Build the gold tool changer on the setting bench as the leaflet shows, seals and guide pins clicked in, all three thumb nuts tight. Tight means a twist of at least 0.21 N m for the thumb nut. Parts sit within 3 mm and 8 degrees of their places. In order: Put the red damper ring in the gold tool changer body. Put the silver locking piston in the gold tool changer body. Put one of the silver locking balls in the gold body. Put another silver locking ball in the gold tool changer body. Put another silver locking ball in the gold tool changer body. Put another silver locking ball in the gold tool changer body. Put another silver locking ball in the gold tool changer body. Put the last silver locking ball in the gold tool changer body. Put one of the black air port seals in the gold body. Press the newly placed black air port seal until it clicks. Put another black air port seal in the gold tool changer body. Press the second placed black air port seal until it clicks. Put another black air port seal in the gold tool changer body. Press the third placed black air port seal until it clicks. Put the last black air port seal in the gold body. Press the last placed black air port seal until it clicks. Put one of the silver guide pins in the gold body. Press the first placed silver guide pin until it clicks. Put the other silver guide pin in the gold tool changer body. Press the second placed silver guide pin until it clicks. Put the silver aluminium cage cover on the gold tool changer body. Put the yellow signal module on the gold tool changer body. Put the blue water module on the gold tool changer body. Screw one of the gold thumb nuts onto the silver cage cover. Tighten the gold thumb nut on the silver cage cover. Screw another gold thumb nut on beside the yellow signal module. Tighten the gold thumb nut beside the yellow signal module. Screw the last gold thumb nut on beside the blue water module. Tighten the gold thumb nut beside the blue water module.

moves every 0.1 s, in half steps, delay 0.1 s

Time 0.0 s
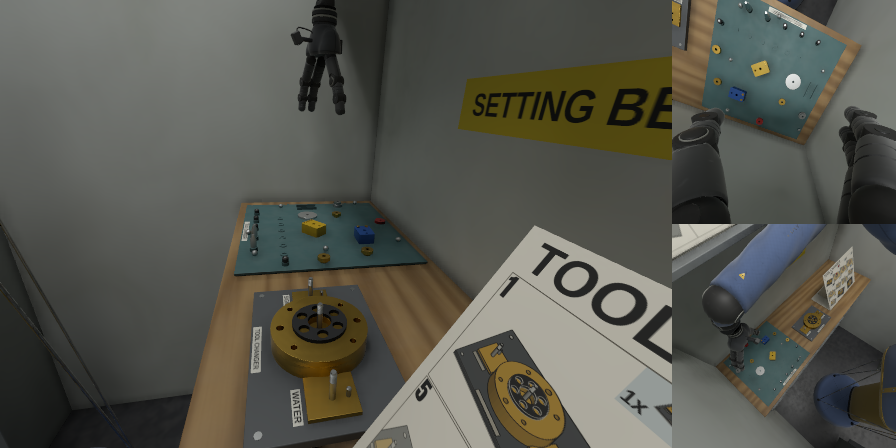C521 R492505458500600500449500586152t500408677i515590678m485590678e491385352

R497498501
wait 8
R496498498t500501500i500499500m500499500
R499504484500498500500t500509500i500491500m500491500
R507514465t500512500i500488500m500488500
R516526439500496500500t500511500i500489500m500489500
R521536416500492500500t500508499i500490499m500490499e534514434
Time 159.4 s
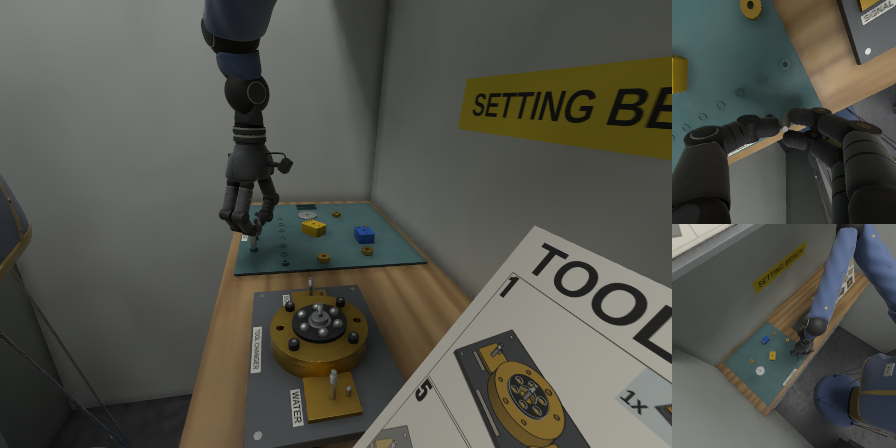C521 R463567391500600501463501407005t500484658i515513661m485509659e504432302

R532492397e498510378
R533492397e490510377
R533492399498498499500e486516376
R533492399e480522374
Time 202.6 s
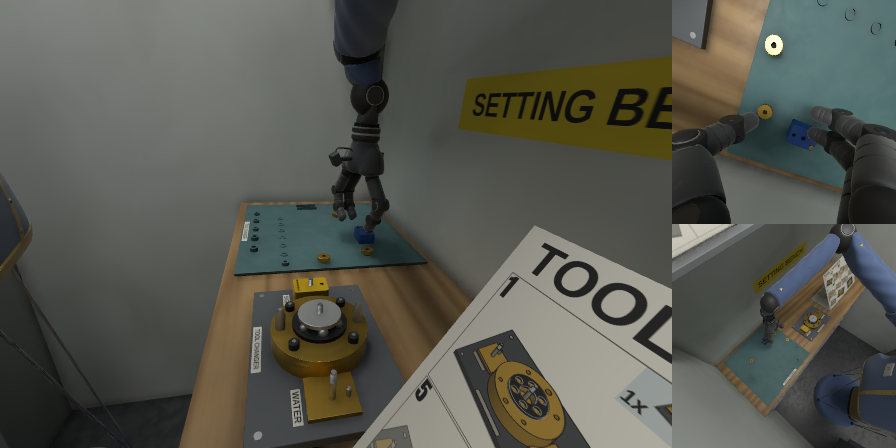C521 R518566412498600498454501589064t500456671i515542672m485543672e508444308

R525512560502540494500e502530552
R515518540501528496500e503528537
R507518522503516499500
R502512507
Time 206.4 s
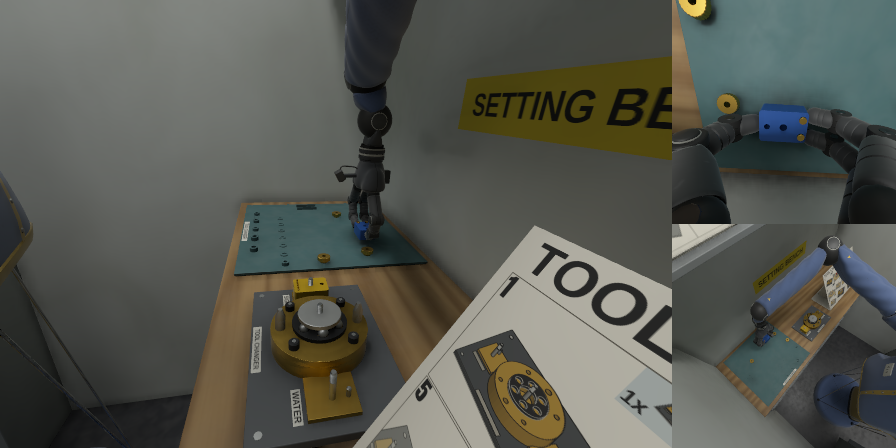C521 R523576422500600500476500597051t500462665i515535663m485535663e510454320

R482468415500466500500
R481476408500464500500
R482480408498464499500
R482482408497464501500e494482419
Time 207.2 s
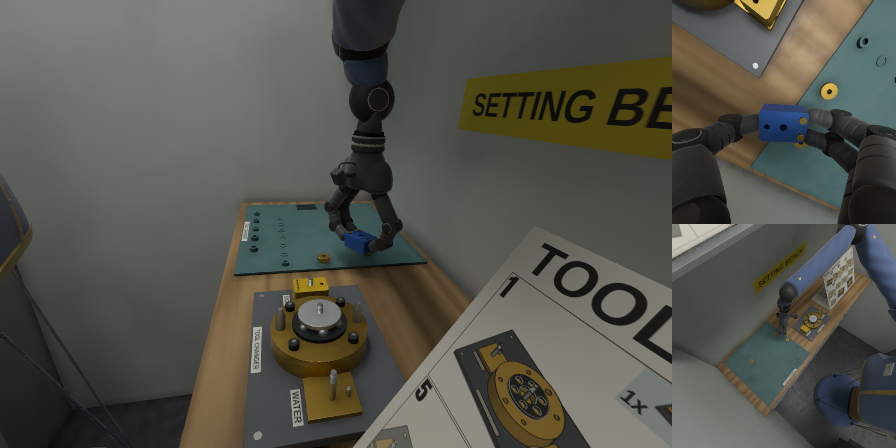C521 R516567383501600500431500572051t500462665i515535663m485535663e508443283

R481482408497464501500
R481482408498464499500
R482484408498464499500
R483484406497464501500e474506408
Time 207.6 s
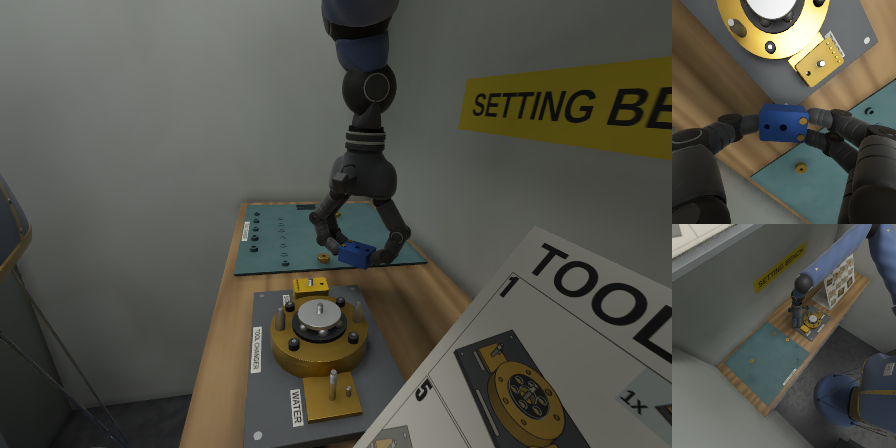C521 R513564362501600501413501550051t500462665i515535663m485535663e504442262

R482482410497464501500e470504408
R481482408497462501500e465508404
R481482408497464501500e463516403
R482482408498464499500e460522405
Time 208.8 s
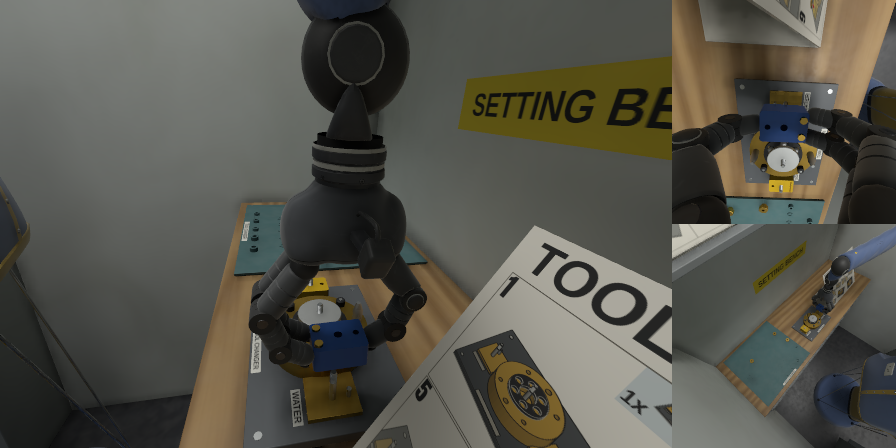C521 R504563308500600501402500480051t500462664i515536663m485536663e481458205

R497510501
R498502499
R496498499
hold
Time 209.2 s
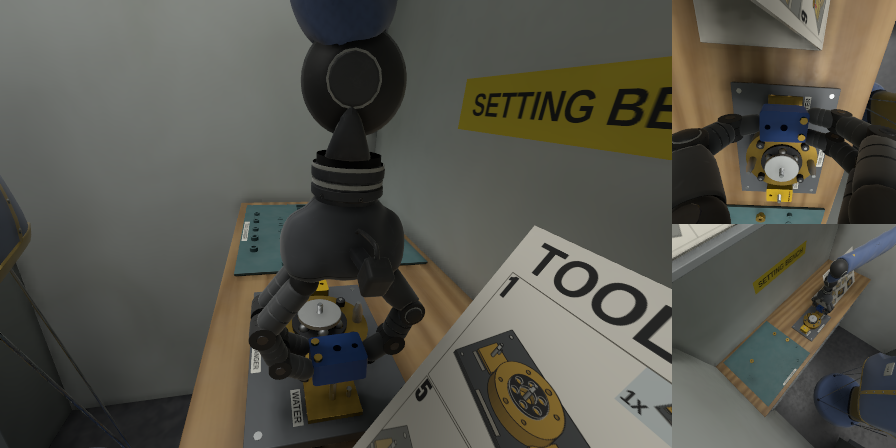C521 R504566308500600499402500479051t500462664i515536663m485536663e481460206

hold
hold
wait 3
R497502503501498504500
R496506505500498506500
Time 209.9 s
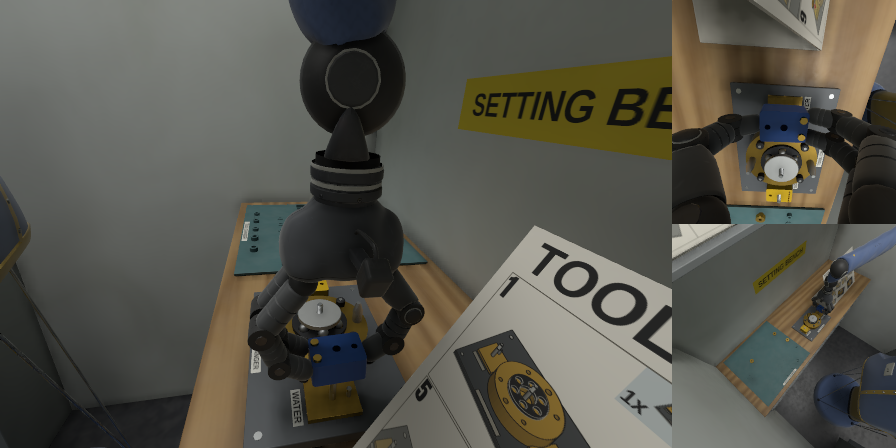C521 R504566308500600499402500479051t500462664i515536663m485536663e481460205

R497510503501500504500
R497514501
R497520501500500500500
R497522501
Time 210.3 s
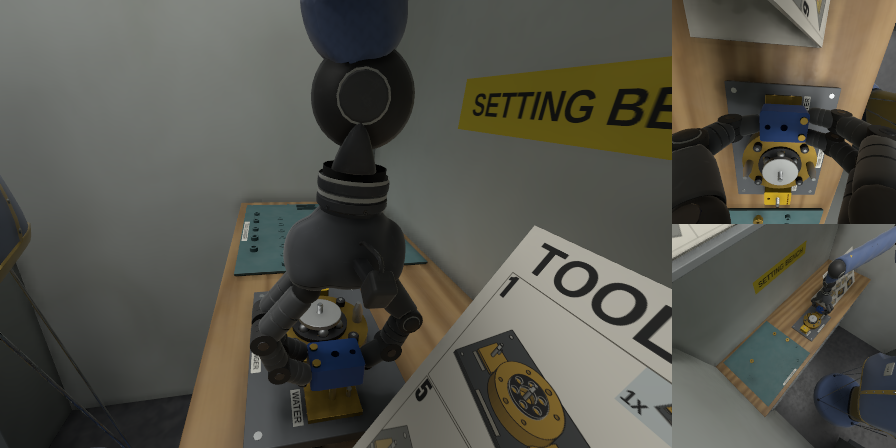C521 R504569308497600500402497479051t500462664i515536663m485536663e482461206

R497522501e502506501
R497524501
R497522501
R497516501
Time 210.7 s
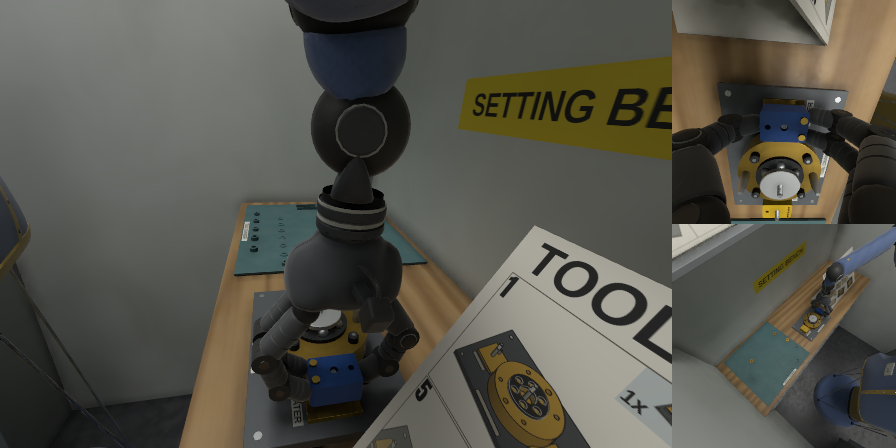C521 R504575308497600499402496479051t500463664i515536663m485536663e484461208

R497506501
R497500501
hold
hold
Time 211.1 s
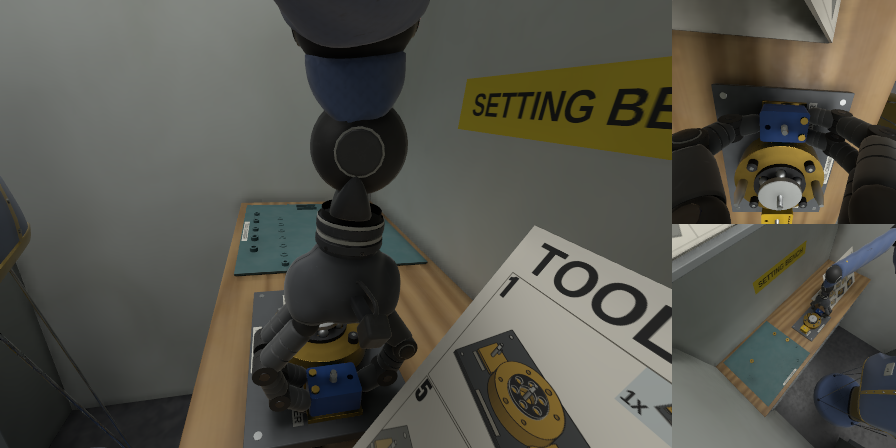C521 R503577308497600500402497479051t500463664i515536663m485536664e484462208

Rt500504499i500497500m500497500
R497496501t500499500i500499500m500499500
Rt500498502i500501502m500501502
Rt500498504i500503505m500503505
Rt500498506i500502506m500503506
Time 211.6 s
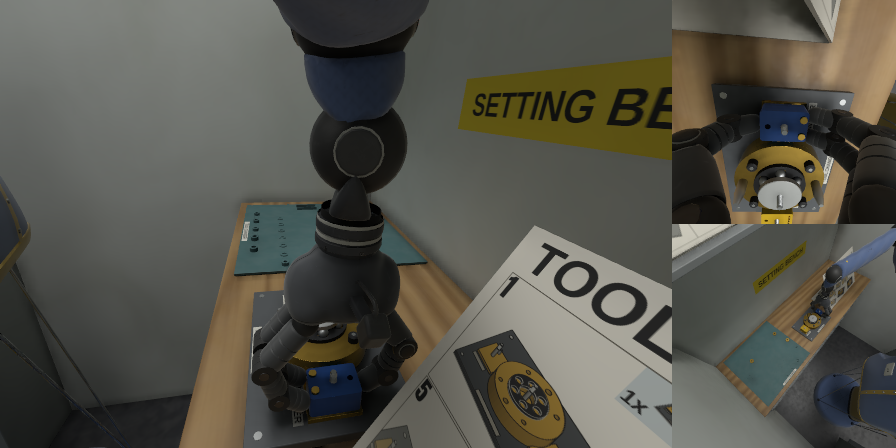C521 R503577308497600500402497479055t500460665i515538665m485538665e484462208

R497496501t500499504i500502505
Ri500502502m500501502
Rt500500499i500501501m500501501
hold
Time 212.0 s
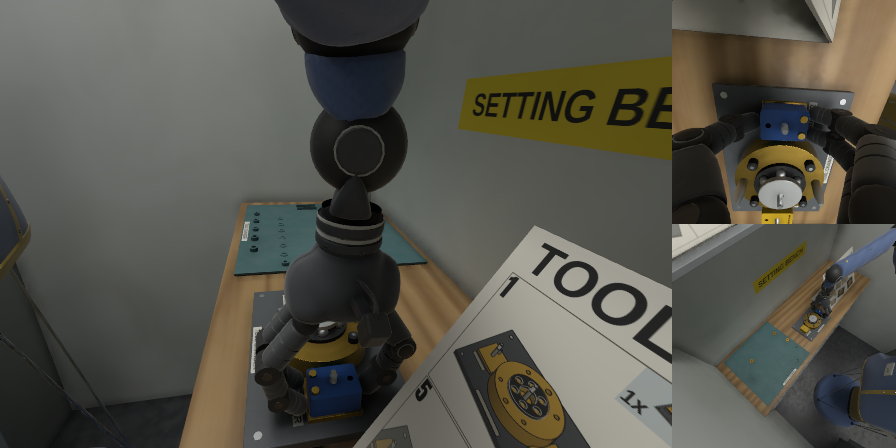C521 R504577308497600500402497479059t500459670i515541670m485541670e484462208

Rt500498499
hold
hold
R497482501
R497464501t500502498i500496494m500496494
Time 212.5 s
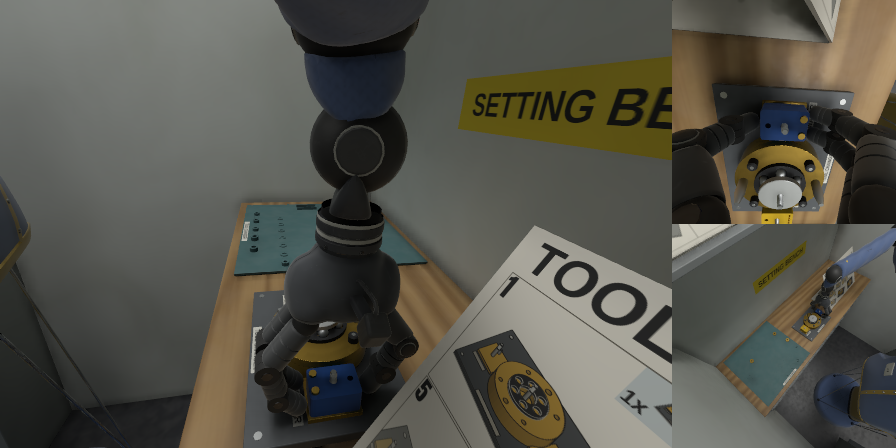C521 R503577308497600500402497479061t500457669i515541670m485541671e484462208

R498442506500498500500t500510491i500488490m500488489
R496428516500496500500t500512490e493468506
R497428544500488500500i500490495m500490495
R498438574500480500500m500494499
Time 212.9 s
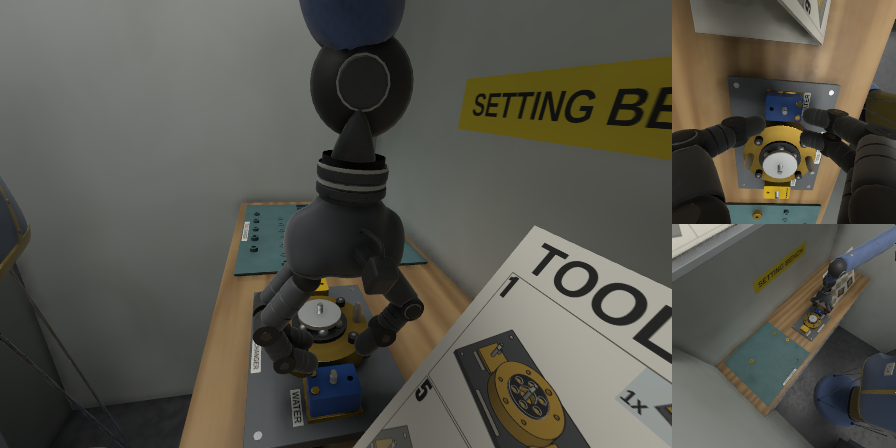C521 R503564311497600500403497476040t500468660i515530661m485530661e482458207

R501464596500476500500i500496499
R500488604500474500500t500502500e545450598
R498502606500472500500t500495502i500498499m500498499e546460602
R498506604503472499500t500504500i500499500m500499500e541472598
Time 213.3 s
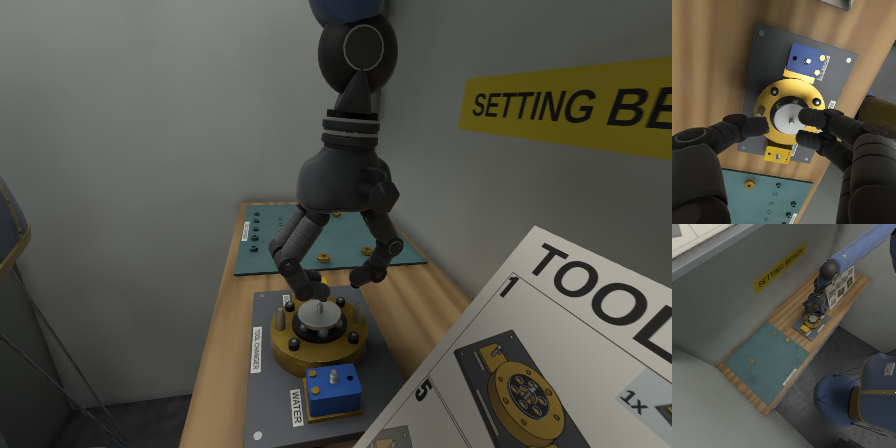C521 R504558332497600499409497458033t500470659i515526660m485526660e491445227

R499508602503472499500e538482595
R500506604503472499500t500505499e535484598
R499508606504472499500e530488598
R501508607504472499500e526490599
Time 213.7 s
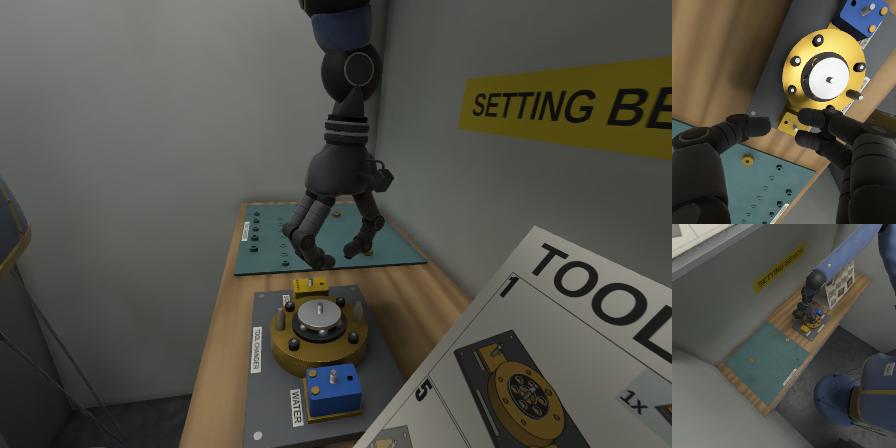C521 R504560354498600498420497440029t500473659i515525660m485525660e499438251

R501508607503472499500e524494603
R499508606503472499500e520498601
R499508606503472499500e517500600
R499508606503472499500e511500598
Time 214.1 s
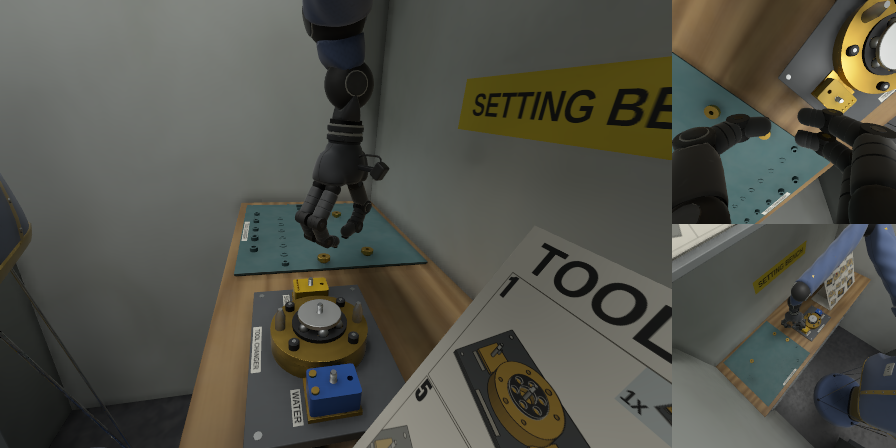C521 R504563378498600499435497424029t500473659i515525660m485525660e504435275

R500506604503472497500
R500508604503472497500
R499508606503472499500
R499508606503472499500e495506600
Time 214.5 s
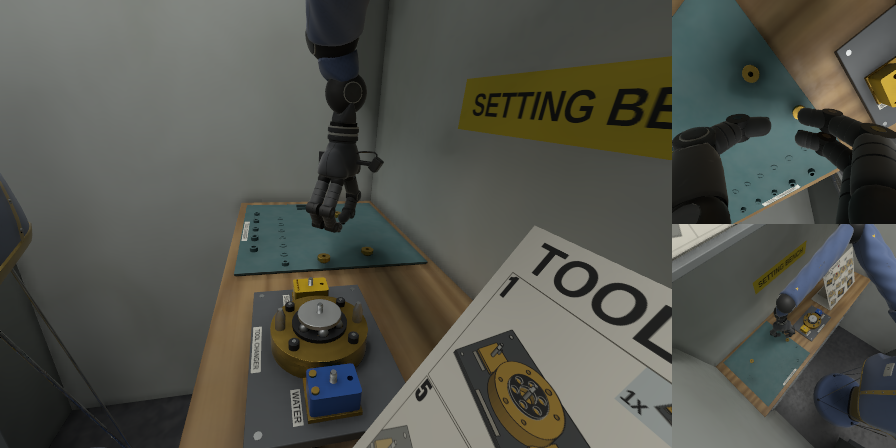C521 R505565401499600499452498412029t500473659i515525660m485525660e505434299

R500506604503472499500
R500506604503472499500
R500506604503474499500
R499508606501472496500
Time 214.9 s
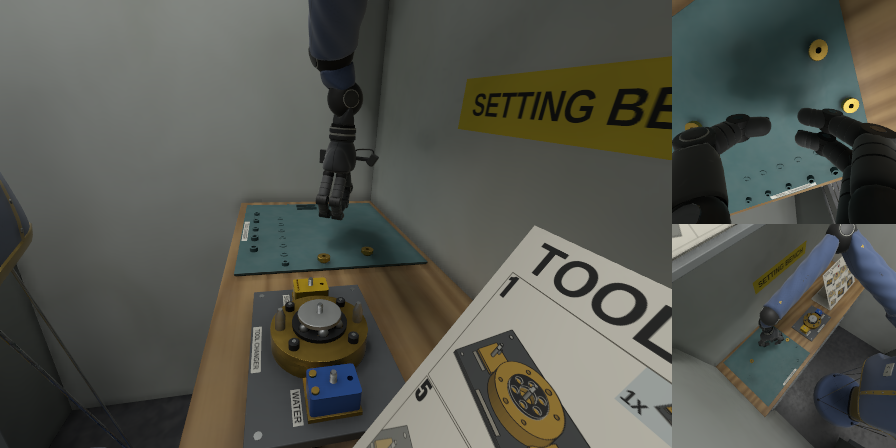C521 R505567424498600499472499404029t500473659i515525660m485525660e503435321

R499508606501472496500e473510603
R498508606503472499500e469512602
R500508600503474499500
R500512594503476497500
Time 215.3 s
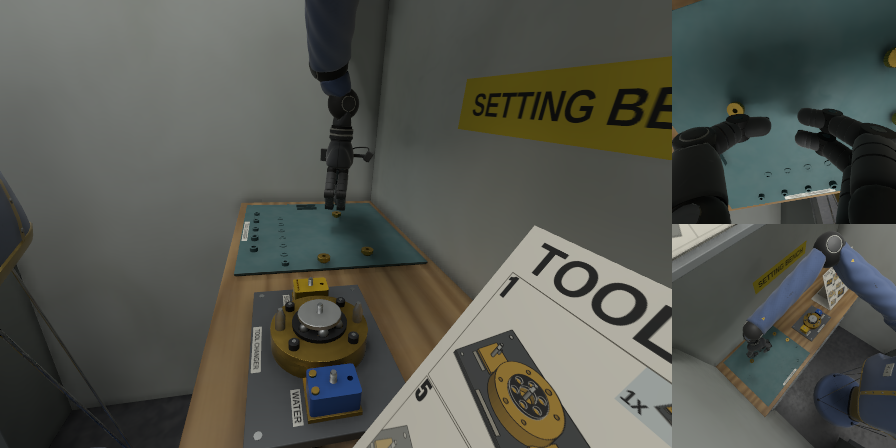C521 R505570447499600499493499400029t500473659i515525660m485525660e496437344

R501516579501480496500
R501518562501484498500
R498518540503488499500
R499518521
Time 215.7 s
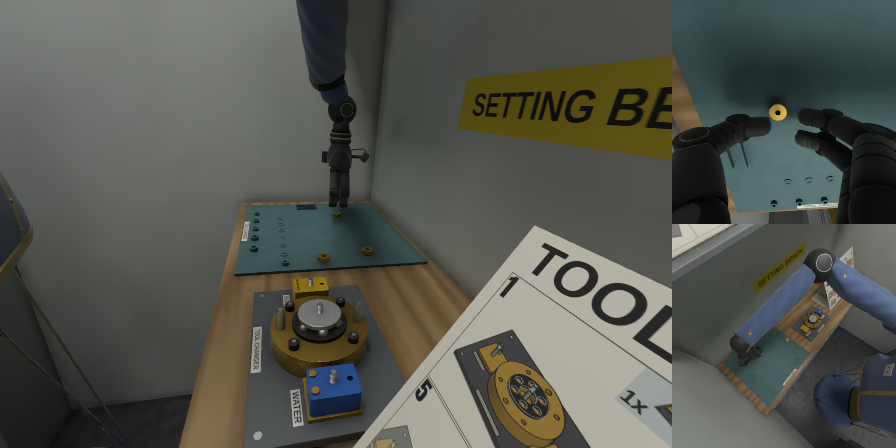C521 R505574464499600499507499400029t500473659i515525660m485525660e490442362

R500512506
R497508501501500498500
hold
hold
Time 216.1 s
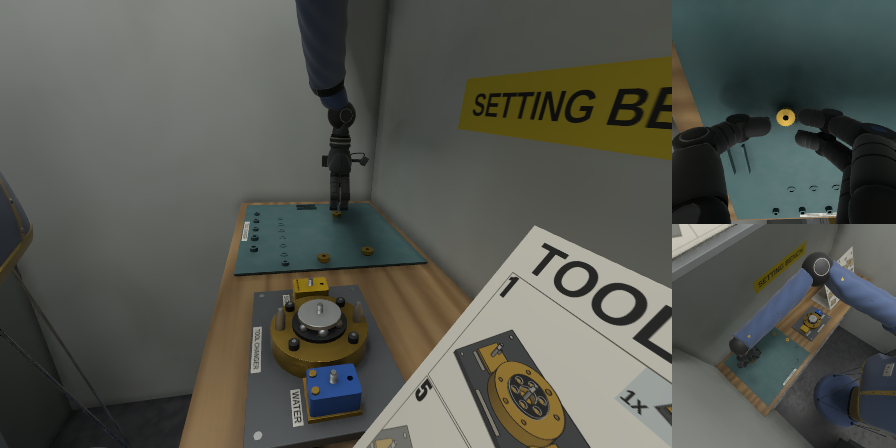C521 R505577465500600500509500400029t500473659i515525660m485525660e489444364

hold
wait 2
R498512499
R498526499
R499528502
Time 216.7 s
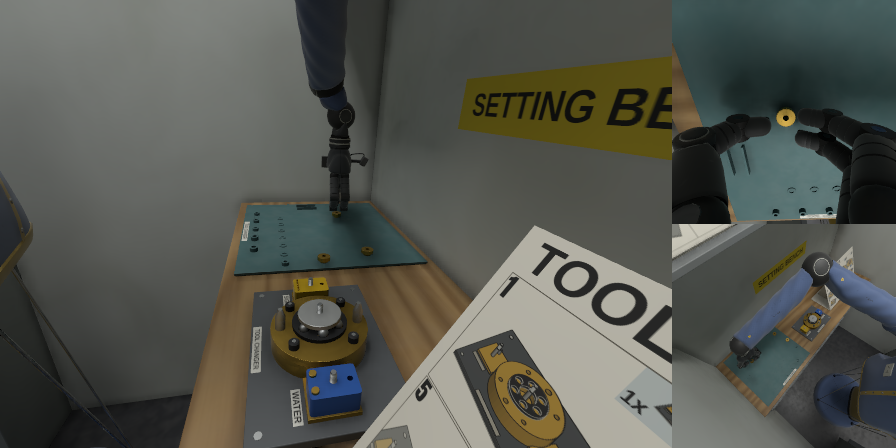C521 R505578465500600500509500400029t500473659i515525660m485525660e490445364

R499520502
hold
hold
hold
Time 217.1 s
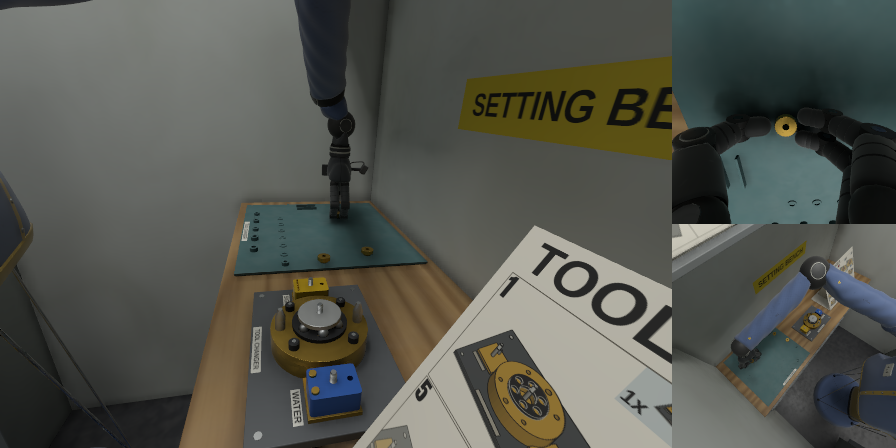C521 R506583465500600500509500400029t500473659i515525660m485525660e491448365

Rt500503500i500496500m500496500
Rt500504500i500495500m500495500
Rt500504500i500495500m500495500
Rt500504500i500495500m500495500
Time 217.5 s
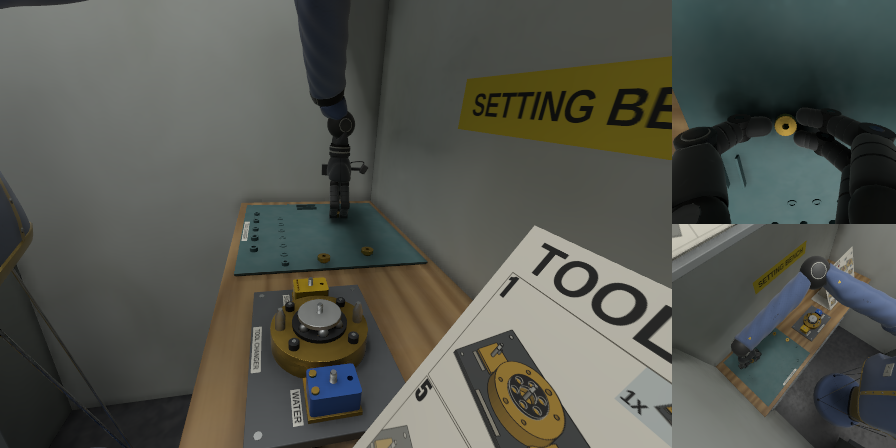C521 R506583465500600500509500400024t500475659i515522660m485522660e491448365

Rt500503500i500495500m500495500
Rt500498500i500495500m500500499
Rt500500499i500500499m500499499
Rt500502498i500499499m500498498
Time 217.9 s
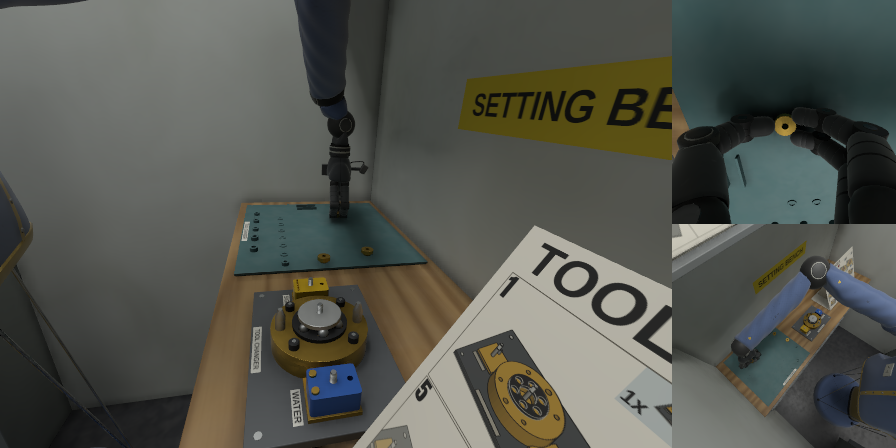C521 R505583465500600500509500400019t500477659i515518660m485519661e491448365

Ri500501499m500498499
Rt500502499
hold
Ri500499499
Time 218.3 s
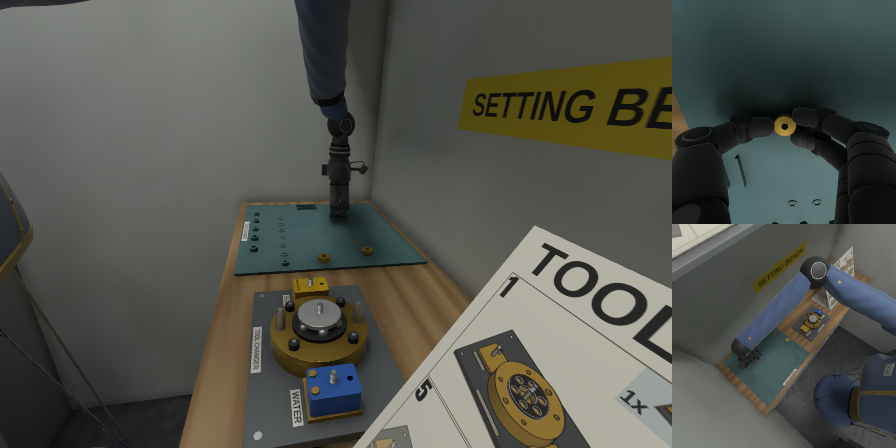C521 R505583465500600500509500400019t500477658i515518660m485519660e491448365

Rt500503499i500498499m500497499
hold
R496488499i500498500
R496474492500498500500
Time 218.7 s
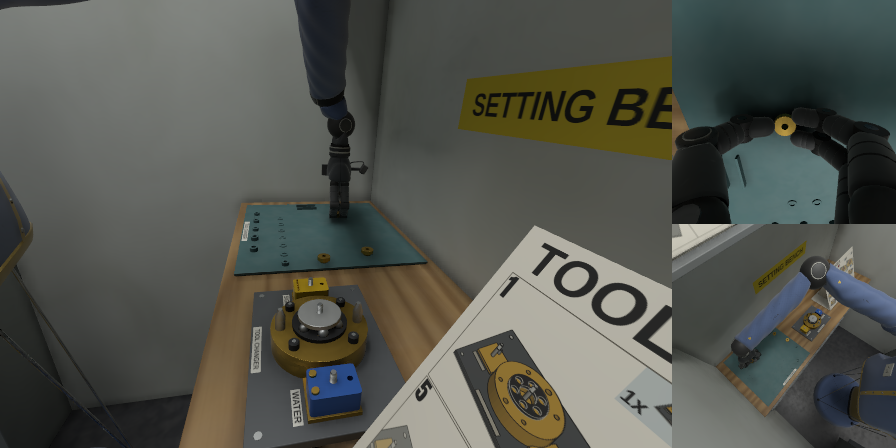C521 R505583465500600500509500400019t500478658i515518659m485519660e491448365

R495464468500492500500
R494460440500486500500
R493464414500480500500
R492474399500476500500i500498499e519456420
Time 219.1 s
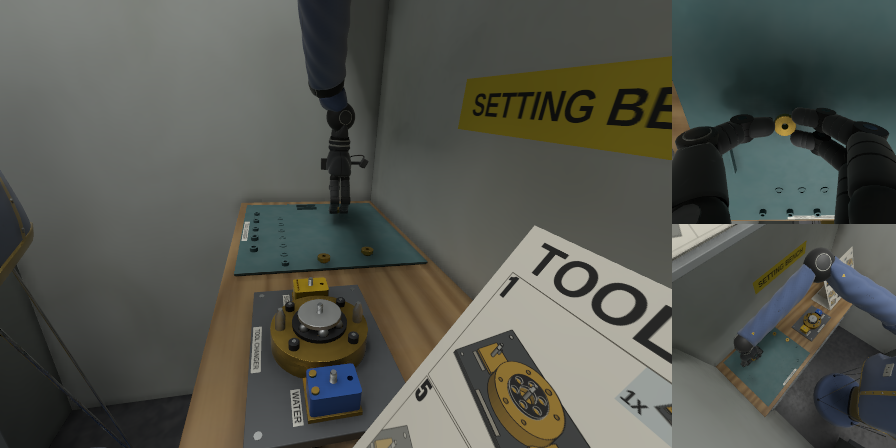C521 R505576458501600500515500401018t500478658i515518660m485519660e492442357

R492480395497474501500t500503499m500496499
R491482397497474501500e527482410
R491484397499476502500i500497499e535502398
R492484395499476502500e528496401
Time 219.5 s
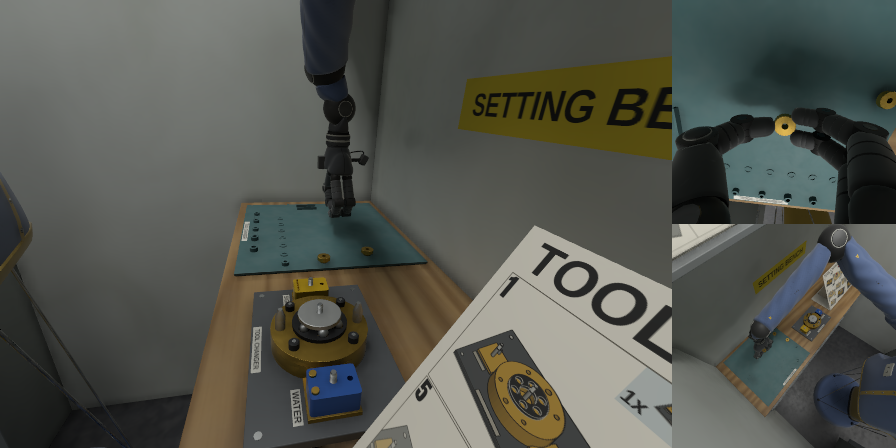C521 R504572436501600500533500406018t500478658i515518660m485519660e497433337

R492482393497474501500e518488404
R492482395497474501500e522506399
R491484397497476501500e521512397
R492484395497476501500
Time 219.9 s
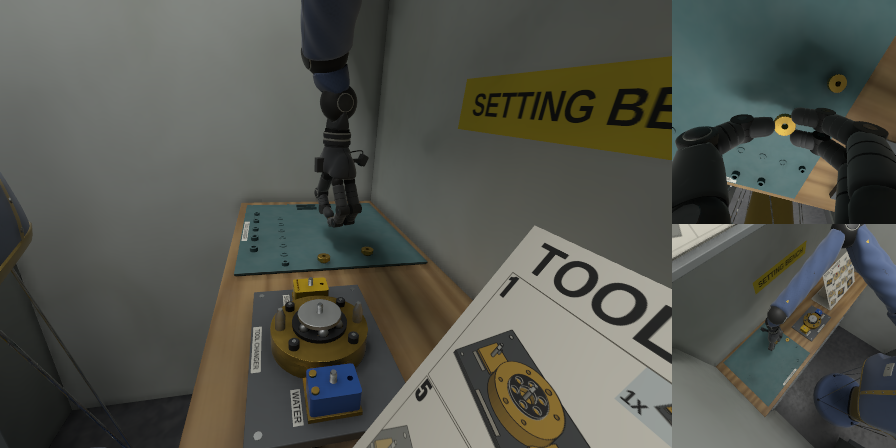C521 R503569412501600501551500414018t500478658i515518660m485519661e502432313

R491482397498474499500e508508396
R490482394498474499500e510522386
R492484393497476501500
R492484395497476501500
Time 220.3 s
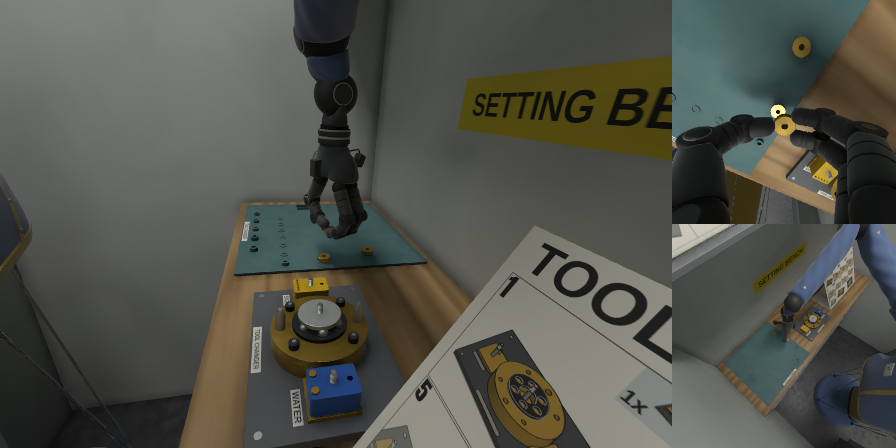C521 R501565389501600501566500425018t500478658i515518660m485519661e504433289

R491482397497474501500
R491482397497474501500
R492482395497476501500e473502394
R492484393498476499500e468504390
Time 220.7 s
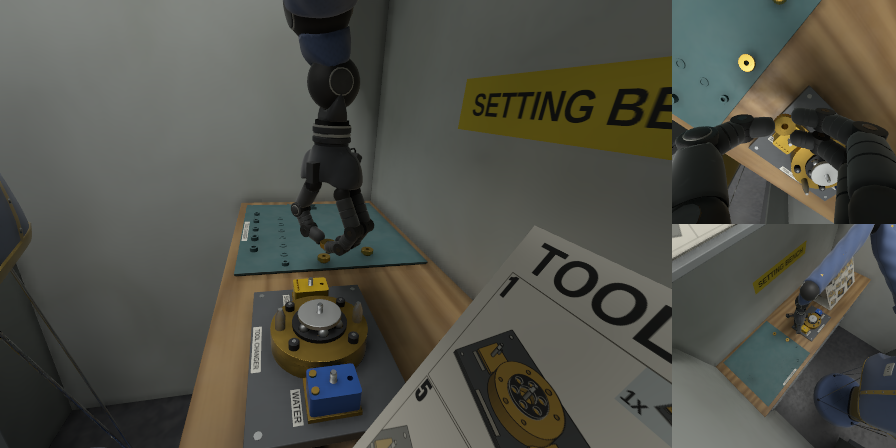C521 R500562366500600501579500439018t500478658i515518660m485519661e501434264

R493484397498476499500
R493488404497476501500
R494496417496480501500
R494502434496484501500
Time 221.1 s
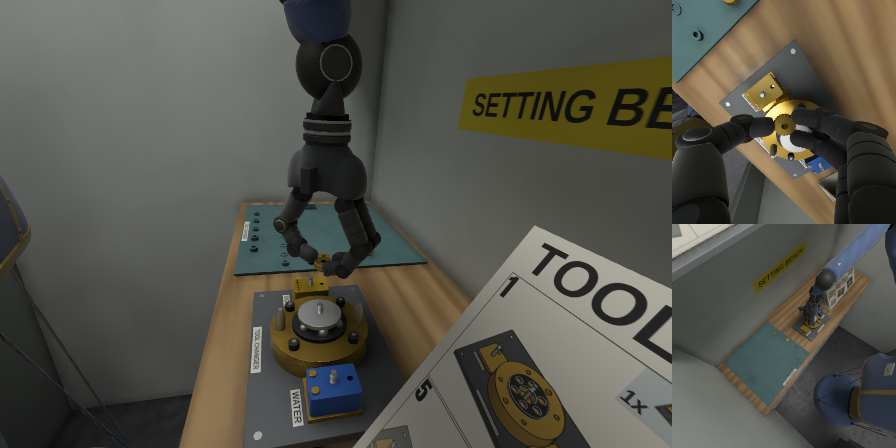C521 R499560343500600501589500455018t500478658i515518660m485519661e494437240

R496510458497490501500e485518458
R496514475498494499500
R498510489
R499504497
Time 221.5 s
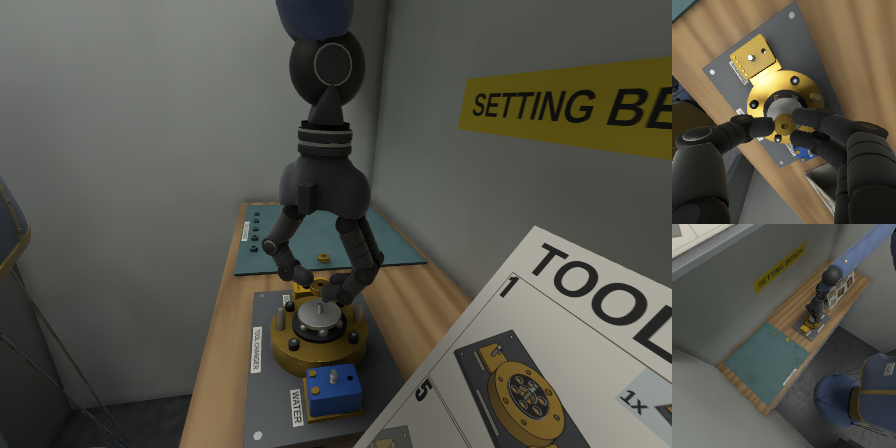C521 R498562332500600500593500463018t500478658i515518660m485519661e491440230

R497502501
hold
R497496501
hold
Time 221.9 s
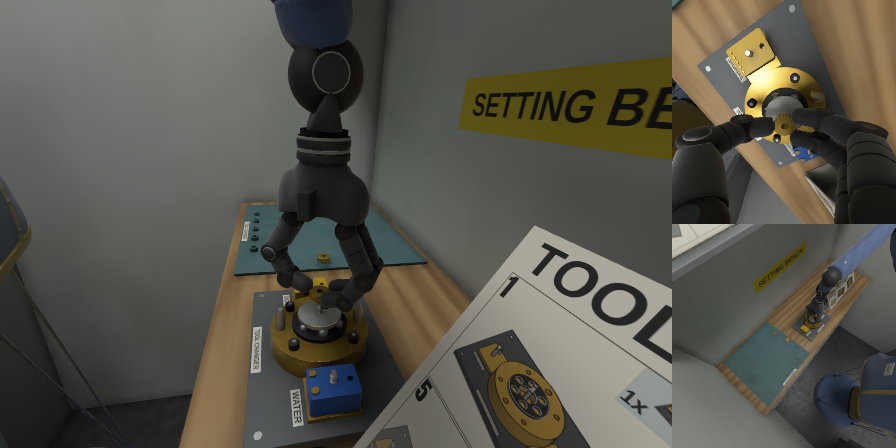C521 R498563332500600500593500463018t500478658i515518660m485519661e491441230

hold
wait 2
R497504501
R499512502
R500516500
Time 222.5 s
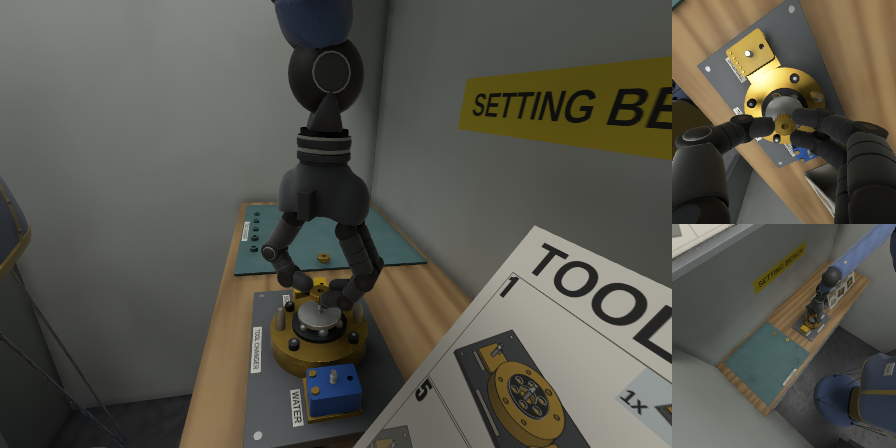C521 R498564332500600500593500463018t500478658i515518660m485519661e491441230

R497514501
R496508501
hold
hold
